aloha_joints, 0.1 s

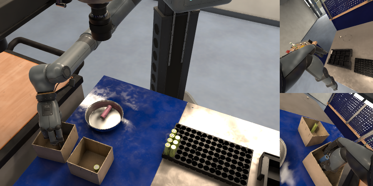R joints -12 39 38 83 58 -61 -30, 382 -692 65, 7 -1 -100, 98 -18 7, 25, tips 17 26 124, 25 67 125, 6 67 124, -13 41 63. L joints 104 47 -67 78 -103 86 -127, 606 -1 479, 0 0 -100, -100 0 0, 96, tips 17 13 122, 29 -106 123, 6 -107 125, -18 -107 121. Torso joints 696. Camera 993 -623 841, -65 25 -71, 35 94 1
[1.816, 0.823, -1.165, 1.364, -1.792, 1.503, -2.208, 1.00, 0.017, 0.013, 0.122, 0.029, -0.106, 0.123, 0.006, -0.107, 0.125, -0.018, -0.107, 0.121, -0.215, 0.689, 0.659, 1.457, 1.020, -1.069, -0.529, 0.26, 0.017, 0.026, 0.124, 0.025, 0.067, 0.125, 0.006, 0.067, 0.124, -0.013, 0.041, 0.063, 0.696]

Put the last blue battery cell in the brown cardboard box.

[1.816, 0.824, -1.165, 1.365, -1.791, 1.503, -2.208, 1.00, 0.017, 0.013, 0.122, 0.029, -0.106, 0.123, 0.006, -0.107, 0.125, -0.018, -0.107, 0.121, -0.229, 0.699, 0.674, 1.496, 1.022, -1.097, -0.501, 0.26, 0.017, 0.025, 0.124, 0.025, 0.067, 0.125, 0.006, 0.067, 0.124, -0.013, 0.041, 0.065, 0.696]
